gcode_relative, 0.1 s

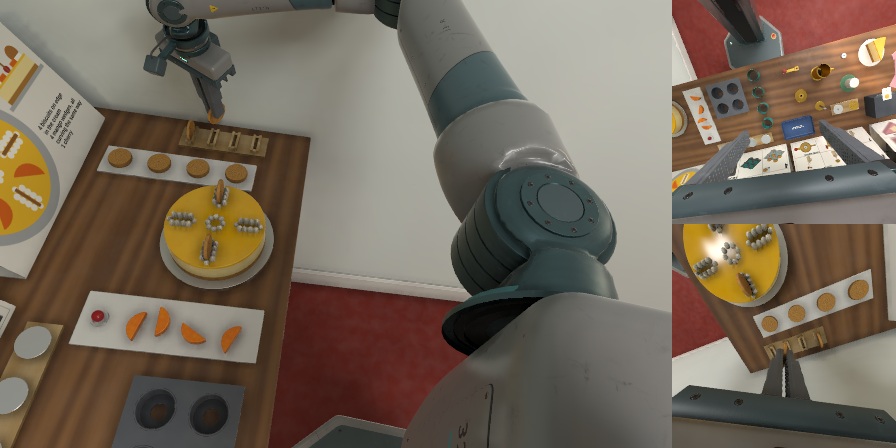R 521 -637 171, -7 -18 -98, 91 -40 1, 5. L 476 214 433, 0 0 -100, 0 100 0, 128. Base. Camera 245 -4 801, -1 -56 -83, -98 -17 13

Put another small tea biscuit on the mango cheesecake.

T1 G91 G1 X-10.7 Y17.6 Z-0.3 A0.0 B0.0 C-3.9 S6.5
